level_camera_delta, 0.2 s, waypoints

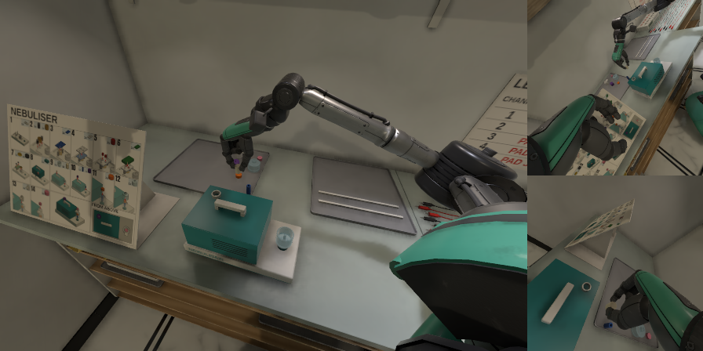R -49 302 407, 0 100 -1, -93 0 38, 3, tips 16 34 124, 16 59 126, 7 45 62, -10 43 56, -22 42 51. L -390 131 192, 0 100 -2, -66 -1 -75, 38, tips 15 -20 124, 24 -73 125, 6 -73 125, -10 -40 66, -22 -39 59. Base. Head -31 33. Camera 1309, 4 63 77, 100 -6 0

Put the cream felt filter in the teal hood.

R458507462500489500497t501509497i501490497m500500500r500500500l501499500 L500500500500500500501t501500500i500500500r500500500l500500499 B500500500
